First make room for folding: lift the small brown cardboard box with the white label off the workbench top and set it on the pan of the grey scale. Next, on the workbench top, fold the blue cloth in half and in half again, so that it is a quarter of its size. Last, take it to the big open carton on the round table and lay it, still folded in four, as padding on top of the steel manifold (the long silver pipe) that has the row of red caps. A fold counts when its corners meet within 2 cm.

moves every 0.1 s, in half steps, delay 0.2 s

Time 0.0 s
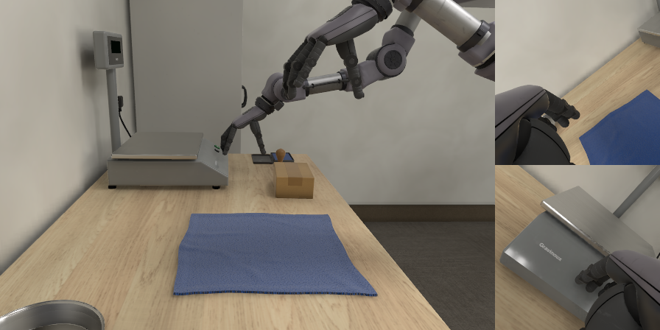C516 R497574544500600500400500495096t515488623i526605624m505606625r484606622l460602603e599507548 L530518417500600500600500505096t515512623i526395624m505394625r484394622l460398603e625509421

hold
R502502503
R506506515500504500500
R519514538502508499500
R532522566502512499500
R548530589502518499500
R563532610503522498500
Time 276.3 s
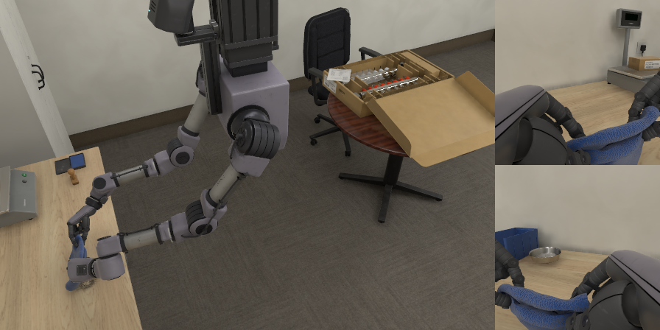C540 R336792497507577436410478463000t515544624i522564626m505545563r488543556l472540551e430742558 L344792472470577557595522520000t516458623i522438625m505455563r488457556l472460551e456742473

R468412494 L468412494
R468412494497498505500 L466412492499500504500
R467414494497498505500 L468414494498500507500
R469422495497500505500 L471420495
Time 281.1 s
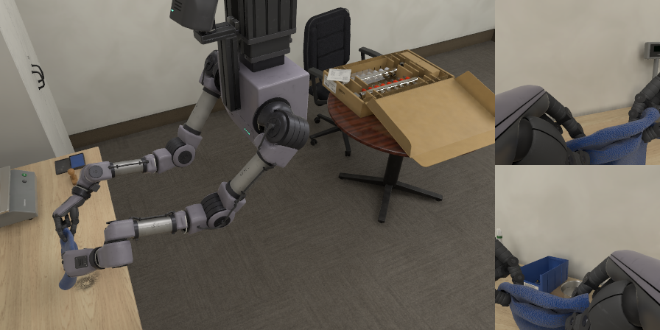C540 R346761473513576436420470448000t515544624i522564626m505545563r488543556l472540551e432736551 L359761450455575548589529536000t515457623i522438625m505455563r488457556l472460551e469736474

Lt501491497 B457489570
B454488575
B452488578
B449487583
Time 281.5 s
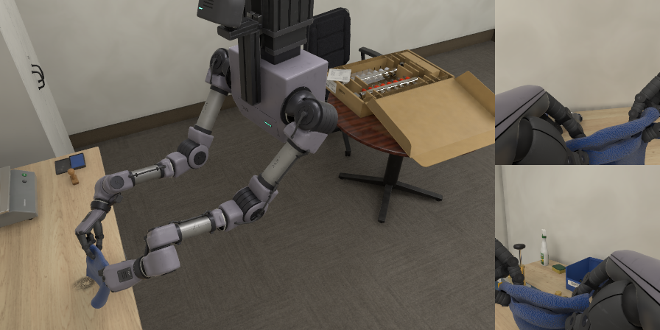C540 R375761455525576440431470434000t515544624i522563626m505545563r488543556l472540551e444736548 L392761435447575539580529552000t514457623i522438625m505455563r488457556l472460551e495736480

B448487584
B447486585
B445486588
B445486589
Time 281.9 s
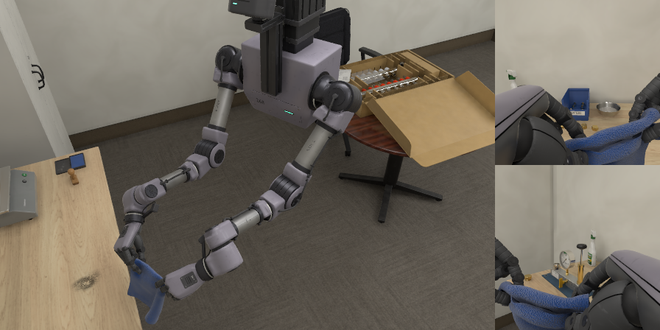C540 R415761441539576447448470420000t515544624i522563626m505545563r488543556l472540551e459736547 L436761425439575526566530569000t514456623i522438625m505455563r488457556l472460551e525736492

B445486589
B444485591
B445485588
B445485590
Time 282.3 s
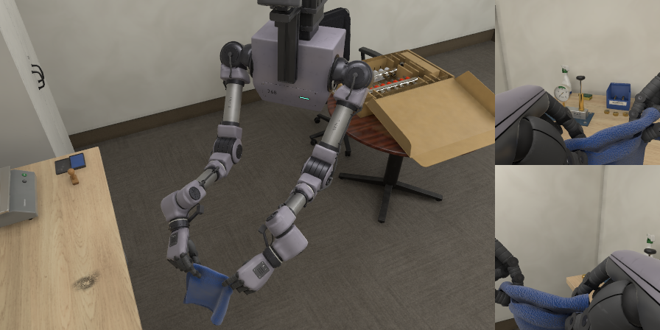C540 R460761437551576459470470409000t515544625i522563626m505545563r488543556l472540551e476736550 L484761427435575509546529584000t513456623i522438625m505455563r488457556l472460551e553736514

B447486587
B448487585
B450488580
B452488577
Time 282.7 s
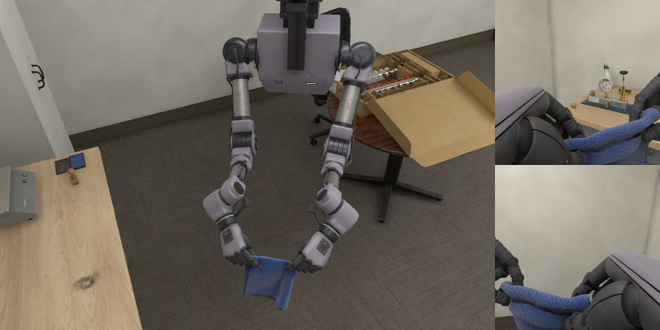C540 R504761444559576473494470405000t515544625i522563626m505545563r488543556l472540551e491736558 L530761440435575493524530593000t512456623i522439625m505455563r488457556l472460551e575736542

B454488573
B457489569
B461491564
B463492561
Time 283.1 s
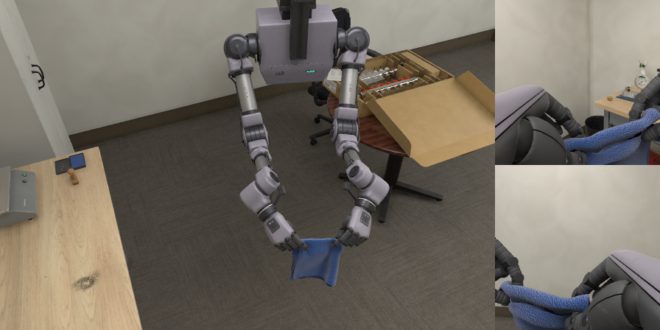C540 R539761459564576486515470406000t515544625i522563626m505545563r488543556l472540551e502736568 L565761461438575479503529595000t512456623i522439625m505455563r488457556l472460551e587736571

B467493553
B470493548
B474494542
B478495535
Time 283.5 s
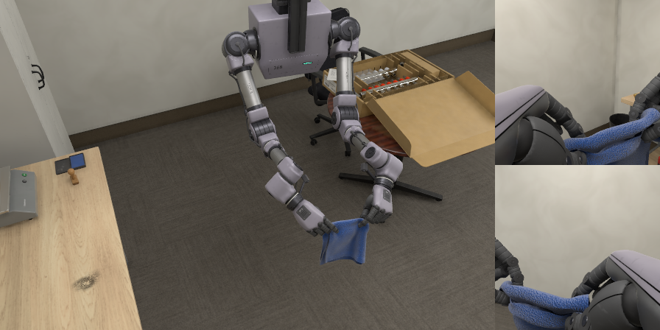C540 R563761475565576497530470409000t515544625i522563626m505545563r488543556l472540551e510736577 L589761481442575469488530595000t512456623i522439625m505455563r488457556l472460551e593736594

B483497527
B487498520
B491498514
hold
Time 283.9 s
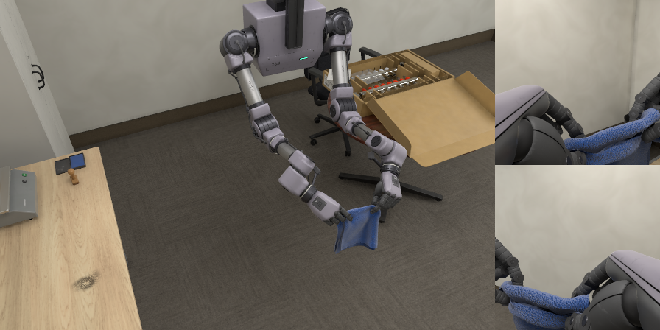C540 R576761486565576503538470413000t515544625i522563626m505545563r488543556l472540551e513736583 L601761494445575464479530593000t512456623i522439625m505455563r488457556l472460551e594736609

B499501504
B500505508
B499510515
B498515523
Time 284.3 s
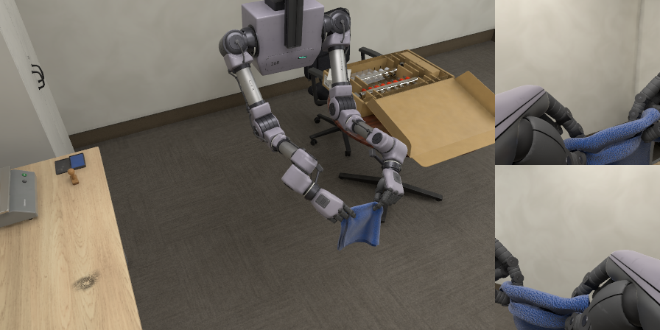C540 R578761488565576504540470413000t515544625i522563626m505545563r488543556l472540551e514736584 L603761497446575462477530593000t512456623i522439625m505455563r488457556l472460551e594736613

B497519530
B496522536
B495527543
B494531549
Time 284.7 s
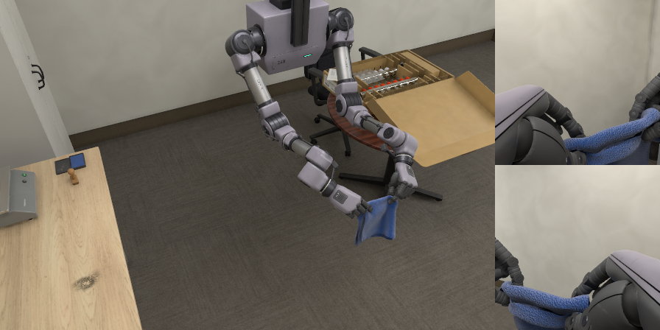C540 R596761494565576509546470416000t515544625i522563626m505545563r488543556l472540551e523736585 L620761505449575459470530591000t512456623i522439625m505455563r488457556l472460551e601736619

B493534554
B493538561
B492541566
B491544570
